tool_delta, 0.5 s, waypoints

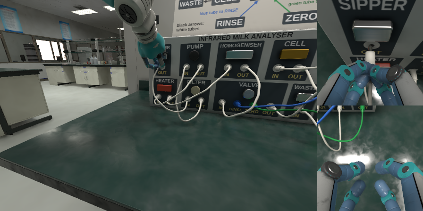R 469 -28 138, 19 82 54, 49 40 -77, 22, tips 0 -18 123, 18 0 123, 0 18 123, -18 0 123. L -1 13 501, 24 62 75, 80 -56 20, 0, tips 0 3 122, 6 0 124, 0 -9 122, -9 0 122. Base. Head 19 19. Camera 197, 0 32 95, 100 0 0

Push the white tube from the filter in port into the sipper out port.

R500500501500500500501t500500500i500500500m500501500r500500500 L500500501500500500500t500473475i460500456m500537463r537500462
